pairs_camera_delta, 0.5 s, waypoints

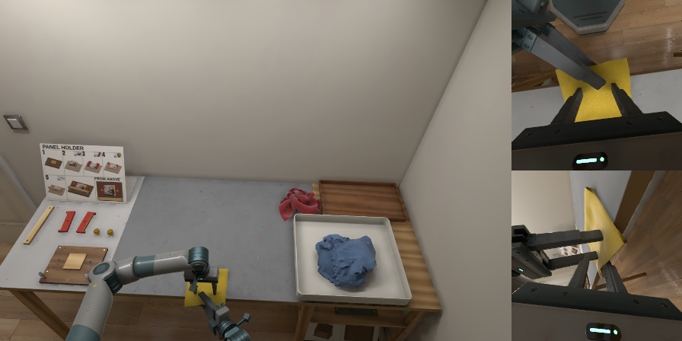R -218 525 1355, -62 -32 72, -3 92 39, 34. L -211 502 1385, -2 71 70, -100 -4 2, 70. Base. Camera 1349, 2 -71 -70

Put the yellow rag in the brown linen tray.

R: position x=-3 y=+7 z=+5 rotation rx=-0.7 ry=-0.1 rz=+0.0 grip=-13 | L: position x=+0 y=+2 z=+1 rotation rx=-0.2 ry=+0.0 rz=+0.1 | base forward=+0 left=+0 turn_left=+0.0
